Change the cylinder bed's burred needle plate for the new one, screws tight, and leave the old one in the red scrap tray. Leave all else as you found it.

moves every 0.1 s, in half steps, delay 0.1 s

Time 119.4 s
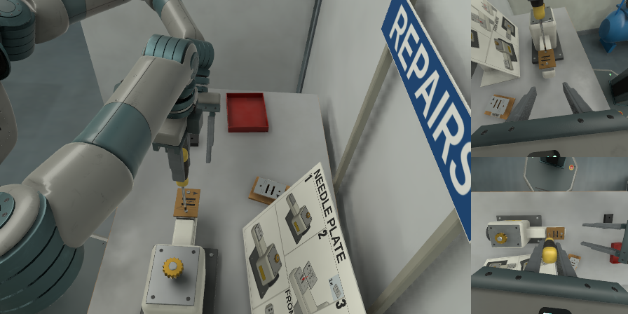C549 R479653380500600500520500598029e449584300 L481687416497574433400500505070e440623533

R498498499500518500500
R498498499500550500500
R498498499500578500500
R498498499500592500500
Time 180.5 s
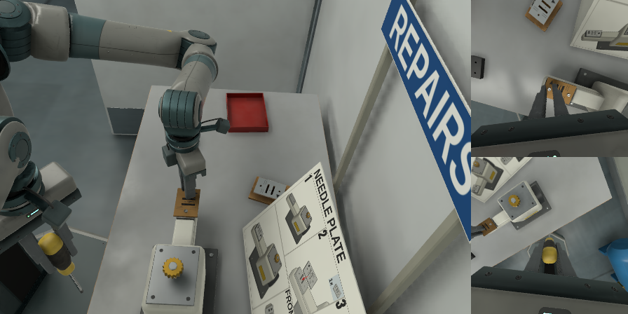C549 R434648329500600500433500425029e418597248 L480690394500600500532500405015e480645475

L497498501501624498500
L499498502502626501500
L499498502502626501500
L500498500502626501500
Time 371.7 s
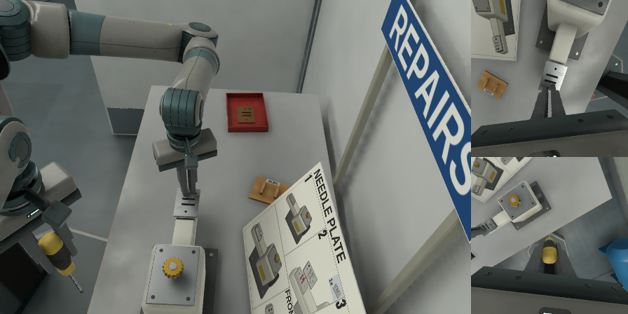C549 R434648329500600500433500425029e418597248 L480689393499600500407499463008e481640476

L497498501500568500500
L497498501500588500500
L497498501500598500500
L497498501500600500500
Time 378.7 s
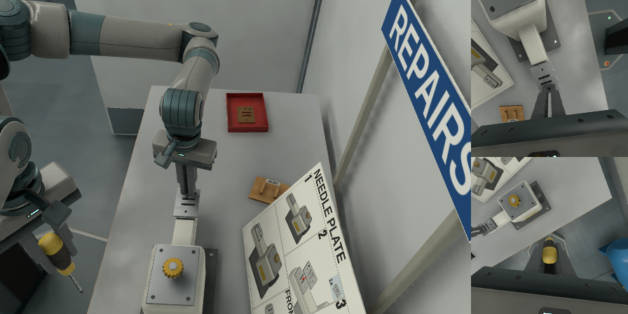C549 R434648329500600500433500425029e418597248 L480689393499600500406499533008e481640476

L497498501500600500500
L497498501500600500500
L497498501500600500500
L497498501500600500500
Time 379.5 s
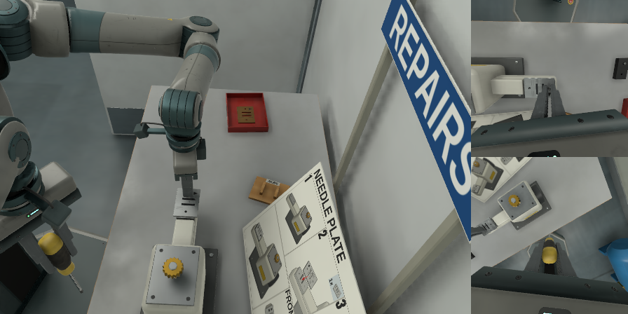C549 R434648329500600500433500425029e418597248 L480689394500600501497499600008e482636477

L499498502500600500500
L499498502500600500500
L499498502500600500500
L497498501500600500500
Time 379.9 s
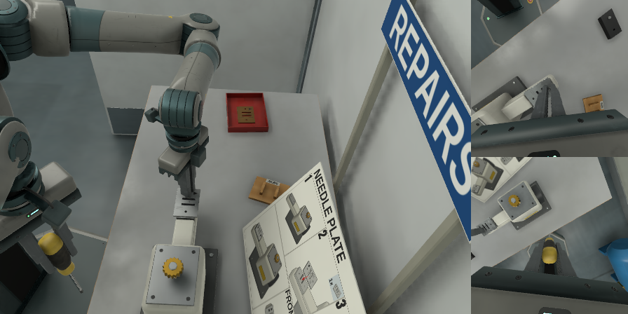C549 R434648329500600500433500425029e418597248 L480689394500600501554499584008e482634477

L497498501500600500500
L497498501500588500500
L497498501500556500500
hold
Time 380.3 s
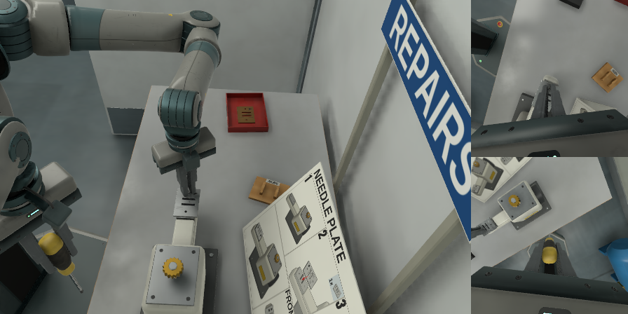C549 R435648329500600500433500425029e418597248 L480689394501600501590499543008e483632477

L497498501500508500500
hold
hold
L497498501500500500507
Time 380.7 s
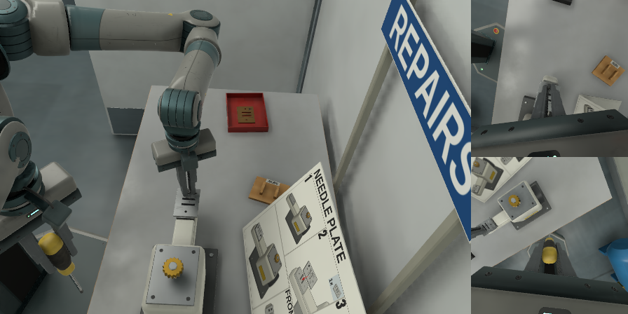C549 R434648329500600500433500425029e418597248 L480689394501600501593499537008e483632477

hold
hold
hold
L500498500500484500500
L500498500500446500500
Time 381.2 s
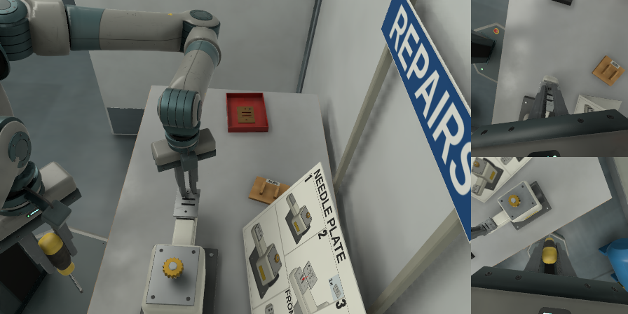C549 R434648329500600500433500425029e418597248 L480689394501600501593499537015e483632477

L498498499500408500500
L498498499500386500500
L497498501500378500500
L499498502501376498500
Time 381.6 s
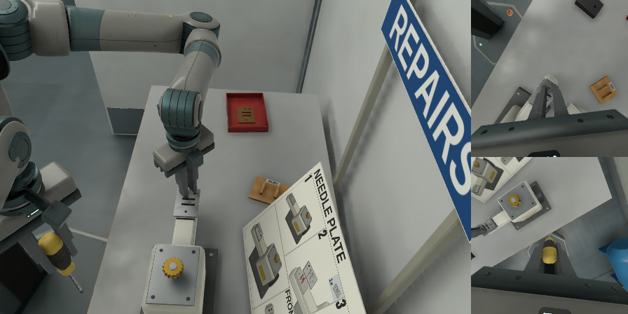C549 R434648329500600500433500425029e418597248 L480689394500600501569499573015e482634477

L499500502501374498500
L498500499500374500500
L498498499498374499500
L497498501500376500500
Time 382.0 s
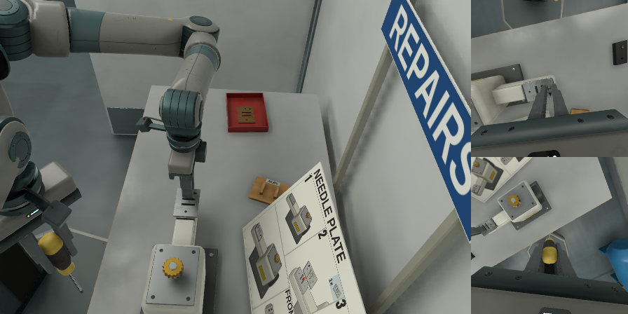C549 R434648329500600500433500425029e418597248 L480690394500600501501499600015e482636477

L497498501500376500500
L498498499500374500500
L498498499501374498500
L497498501501374498500
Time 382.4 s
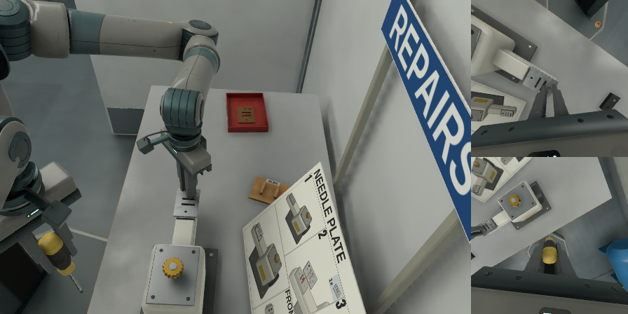C549 R434648329500600500433500425029e418597248 L480689394499600500433499574015e481639477

L497498501500376500500
L497498501500376500500
L498500499500376500500
L498500499500396500500
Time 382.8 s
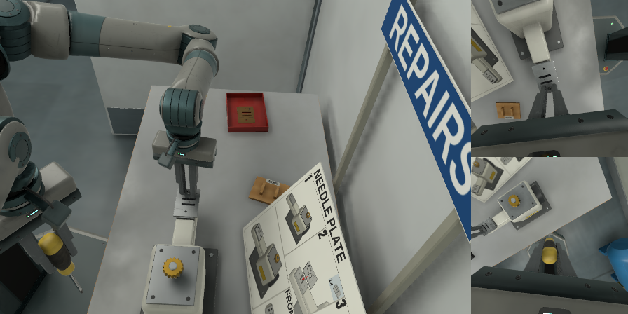C549 R434648329500600500433500425029e418597248 L480689394499600500400499509015e481642476

L500498500500436500500
L499498502
hold
hold
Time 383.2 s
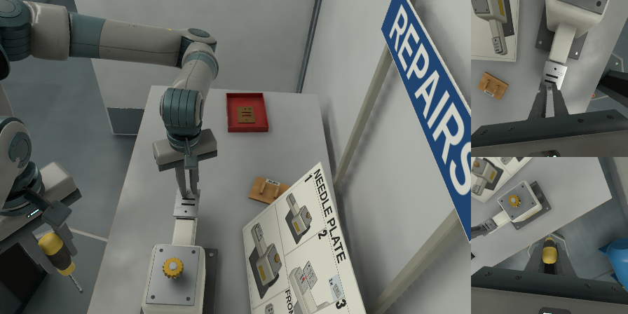C549 R434648329500600500433500425029e418597248 L480689393499600500407499463015e480644476

L497498501
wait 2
L498498499500500500494
hold
L497498501500500500497
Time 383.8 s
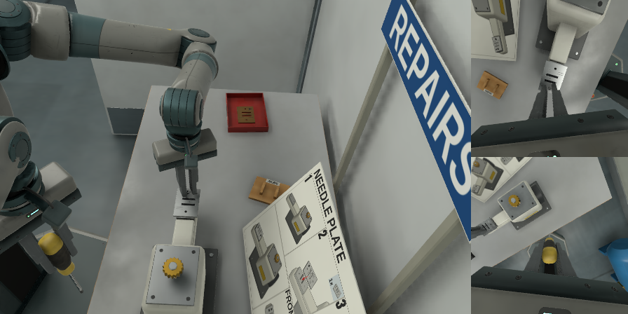C549 R434648329500600500433500425029e418597248 L480689394499600500407499463008e480644476

L497498501
hold
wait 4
L497498501500518500500
L497498501500550500500
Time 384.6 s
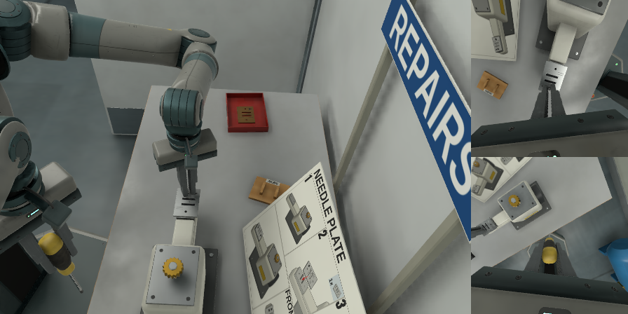C549 R434648329500600500433500425029e418597248 L480689393499600500407499463008e480644476

L497498501500578500500
L497498501500594500500
L497498501500598500500
L497498501500600500500
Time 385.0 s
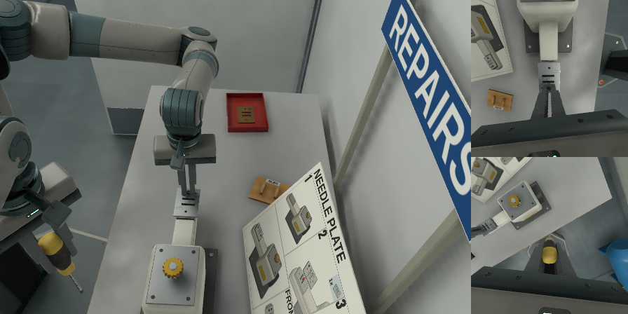C549 R434648329500600500433500425029e418597248 L480689393499600500400499500008e480642476

L497498501500600500500
L497498501500600500500
L497498501500600500500
L497498501500600500500
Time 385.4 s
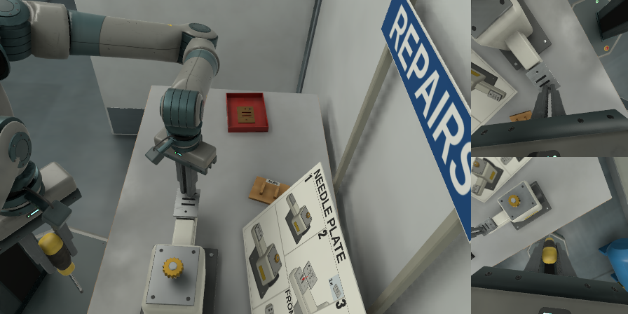C549 R434648329500600500433500425029e418597248 L480690393499600500417499556008e481640476

L497498501500600500500
L500498500500600500500
L500498500500600500500
L500498500500600500500
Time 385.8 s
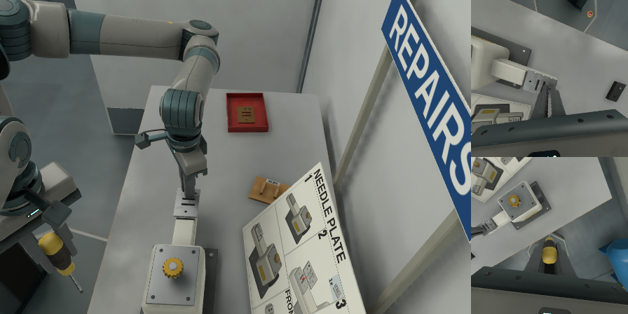C549 R434648329500600500433500425029e418597248 L480690394500600501463499593008e482638476

L500498500500600500500
L500498500500600500500
L499498502500600500500
L499498502500600500500
